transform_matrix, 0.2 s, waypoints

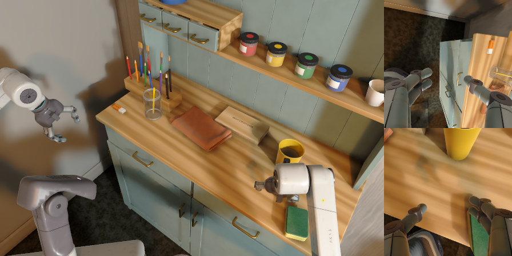R 404 -588 890, 38 -17 -91, -39 -92 0, 81, tips 0 -50 146, 12 48 146, -12 48 147. L 699 75 961, 24 -25 -94, 66 -67 34, 61, tips 0 39 145, 12 -38 147, -12 -39 147. Camera -78 -240 1727, 68 -11 -72, -14 -99 2
right matrix: 0.837 -0.389 0.384 0.404 -0.352 -0.921 -0.166 -0.588 0.419 0.003 -0.908 0.890; gripper: 0.081; thumb: 0.000 -0.050 0.146; index: 0.012 0.048 0.146; middle: -0.012 0.048 0.147
left matrix: 0.712 0.659 0.241 0.699 0.702 -0.668 -0.246 0.075 -0.001 0.345 -0.939 0.961; gripper: 0.061; thumb: 0.000 0.039 0.145; index: 0.012 -0.038 0.147; middle: -0.012 -0.039 0.147

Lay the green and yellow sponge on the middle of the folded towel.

right matrix: 0.838 -0.392 0.380 0.357 -0.357 -0.920 -0.162 -0.613 0.413 0.000 -0.911 0.887
left matrix: 0.712 0.660 0.241 0.699 0.702 -0.668 -0.246 0.075 -0.001 0.344 -0.939 0.961; gripper: 0.060; index: 0.012 -0.039 0.147; middle: -0.012 -0.038 0.147
